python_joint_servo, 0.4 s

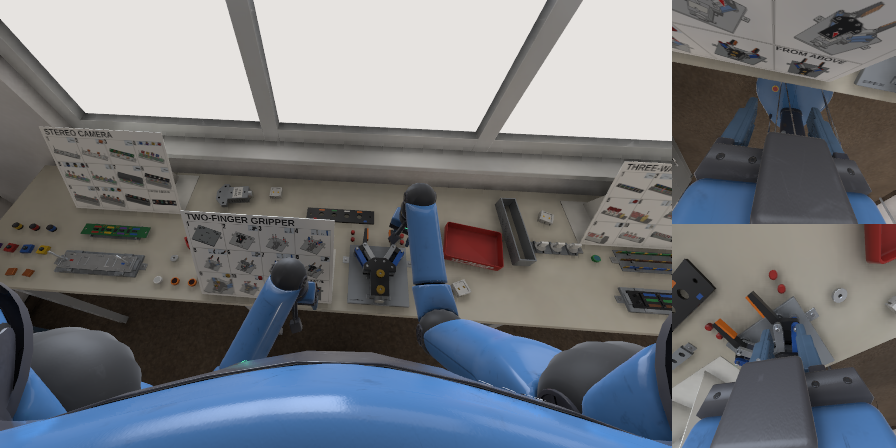R joints -2 13 90 0 -102 30, 517 -199 104, 0 0 -100, -46 -89 0, 34. L joints -26 -16 121 0 -104 23, 306 107 101, 0 0 -100, -5 -100 0, 72. Torso joints 776. Base. Camera 98 2 886, 51 1 -86, 2 -100 0
right.servo_j([-0.039, 0.227, 1.563, -0.003, -1.785, 0.517])
right.gripper.move(0.034)
left.servo_j([-0.451, -0.287, 2.109, -0.004, -1.821, 0.402])
left.gripper.move(0.072)
torso.move(0.776)
base.move(0.000, 0.000, 0.000)

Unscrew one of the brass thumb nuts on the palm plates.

right.servo_j([-0.142, 0.083, 1.749, 0.001, -1.831, 1.305])
